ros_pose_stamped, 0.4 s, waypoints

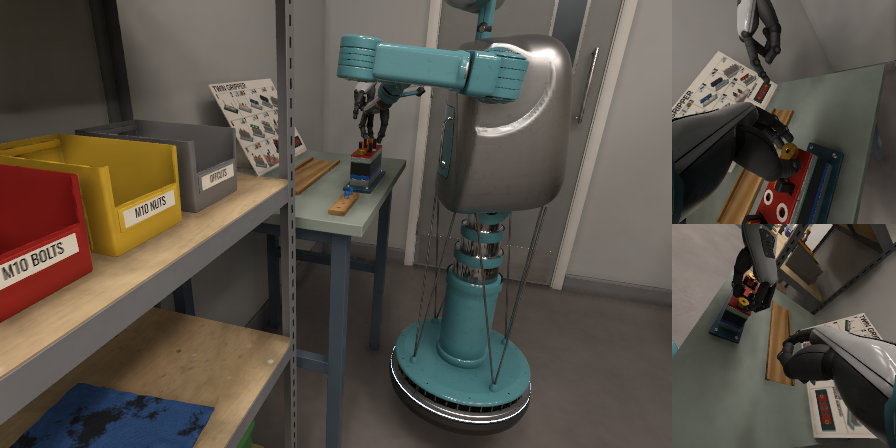R 396 -270 1016, 0 1 -100, 56 83 1, 0, tips 32 78 95, 29 110 121, 6 40 64. L 347 -84 972, 0 0 -100, -73 69 0, 27, tips 15 -27 124, 25 -68 125, 5 -69 125. Base. Camera 297 1230 1210, 11 -92 -37, -99 -13 3
right_pose: {position: {x: 0.3961, y: -0.2702, z: 1.0156}, orientation: {x: -0.295, y: -0.956, z: -0.004, w: 0.000}}
right_gripper: {position: 0.0000}
right_thumb: {thumb_x: 0.0325, thumb_y: 0.0778, thumb_z: 0.0945}
right_index: {index_x: 0.0291, index_y: 0.1097, index_z: 0.1211}
right_middle: {middle_x: 0.0056, middle_y: 0.0400, middle_z: 0.0641}
left_pose: {position: {x: 0.3468, y: -0.0837, z: 0.9722}, orientation: {x: -0.395, y: 0.919, z: 0.001, w: 0.003}}
left_gripper: {position: 0.0271}
left_thumb: {thumb_x: 0.0150, thumb_y: -0.0267, thumb_z: 0.1241}
left_index: {index_x: 0.0249, index_y: -0.0683, index_z: 0.1255}
left_middle: {middle_x: 0.0052, middle_y: -0.0695, middle_z: 0.1253}
base: {forward: 0.0000, left: 0.0000, turn_left: 0.000}

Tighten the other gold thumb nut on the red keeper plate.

right_pose: {position: {x: 0.3963, y: -0.2705, z: 1.0154}, orientation: {x: -0.295, y: -0.956, z: -0.004, w: 0.000}}
right_index: {index_x: 0.0284, index_y: 0.1102, index_z: 0.1208}
right_middle: {middle_x: 0.0057, middle_y: 0.0394, middle_z: 0.0646}
left_pose: {position: {x: 0.3468, y: -0.0837, z: 0.9802}, orientation: {x: -0.399, y: 0.917, z: 0.000, w: 0.004}}
left_gripper: {position: 0.0304}
left_thumb: {thumb_x: 0.0150, thumb_y: -0.0244, thumb_z: 0.1241}
left_index: {index_x: 0.0244, index_y: -0.0697, index_z: 0.1255}
left_middle: {middle_x: 0.0062, middle_y: -0.0699, middle_z: 0.1253}
base: {forward: -0.0001, left: 0.0000, turn_left: 0.000}
